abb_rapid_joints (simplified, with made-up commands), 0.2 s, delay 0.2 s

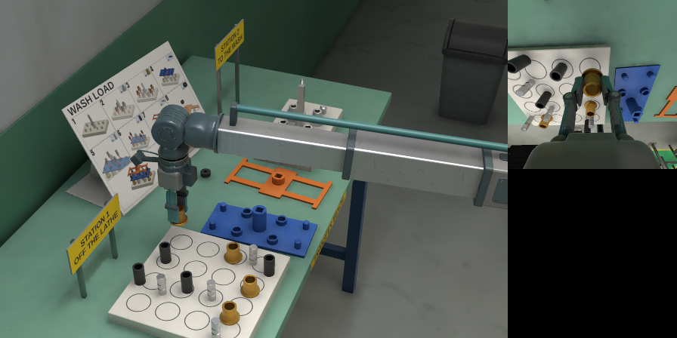R joints -6 93 242 242 0 -93 11, 990 92 88, 1 0 -100, -9 -100 0, 29. Torso joints 653. Base. Camera 464 1264 1138, 23 -77 -59, -96 -28 0
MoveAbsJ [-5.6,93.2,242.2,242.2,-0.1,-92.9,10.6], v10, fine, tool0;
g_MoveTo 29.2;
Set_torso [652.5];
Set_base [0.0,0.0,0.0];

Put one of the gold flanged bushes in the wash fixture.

MoveAbsJ [-5.3,94.0,241.6,241.6,-0.1,-93.7,10.2], v20, fine, tool0;
g_MoveTo 0.0;
Set_base [0.0,-0.3,0.0];
